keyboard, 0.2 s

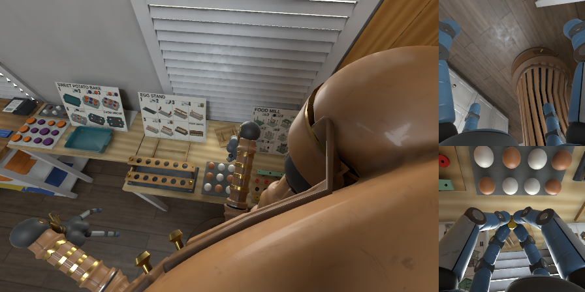R 88 809 411, -10 99 14, -64 -17 75, 14, tips 0 -17 179, 17 -1 179, 0 17 178, -17 0 178. L -570 859 33, 0 100 0, -7 0 100, 195, tips 0 110 179, 110 0 179, 0 -110 179, -110 0 179. Base. Camera 990, 0 86 50, 100 0 0

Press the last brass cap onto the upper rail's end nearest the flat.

R> a58 r1 s8 k1 e1 j2 x14
